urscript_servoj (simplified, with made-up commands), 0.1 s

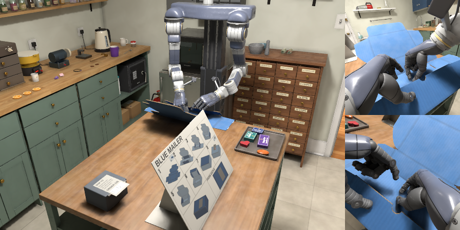R joints -21 0 -11 98 5 -58 24, 394 44 897, -10 33 -94, 97 23 -2, 1, tips 15 35 124, 16 58 125, 7 44 74, -10 40 66, -21 39 59. L joints -1 -24 8 107 67 -49 -42, 369 88 935, 18 -61 -77, -92 18 -35, 43, tips 21 -4 124, 15 -80 125, 6 -43 75, -10 -40 66, -21 -39 60. Torso joints 708. Base. Camera 1813 740 1685, -78 -44 -45, -48 88 -2
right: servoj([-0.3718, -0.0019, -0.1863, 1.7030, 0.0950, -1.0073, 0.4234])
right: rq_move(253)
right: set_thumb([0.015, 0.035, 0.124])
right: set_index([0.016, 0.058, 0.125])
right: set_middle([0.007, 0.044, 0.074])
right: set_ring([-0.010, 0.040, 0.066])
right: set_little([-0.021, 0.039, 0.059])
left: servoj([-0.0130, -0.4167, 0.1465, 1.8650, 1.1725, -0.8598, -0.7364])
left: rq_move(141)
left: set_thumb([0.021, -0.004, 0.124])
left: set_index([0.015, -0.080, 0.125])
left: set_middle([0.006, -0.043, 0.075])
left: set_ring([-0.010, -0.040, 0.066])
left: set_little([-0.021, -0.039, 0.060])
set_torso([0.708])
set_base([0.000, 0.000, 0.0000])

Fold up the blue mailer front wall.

right: servoj([-0.3752, -0.0067, -0.1903, 1.6587, 0.0953, -0.9839, 0.4238])
right: rq_move(228)
right: set_thumb([0.012, 0.031, 0.126])
right: set_index([0.014, 0.069, 0.128])
right: set_middle([0.006, 0.044, 0.073])
right: set_ring([-0.010, 0.040, 0.065])
left: servoj([0.0083, -0.4501, 0.1792, 1.8827, 1.2251, -0.8866, -0.7294])
left: rq_move(147)
left: set_thumb([0.010, -0.008, 0.125])
left: set_index([0.015, -0.093, 0.125])
set_torso([0.706])
set_base([0.000, 0.000, -0.0001])
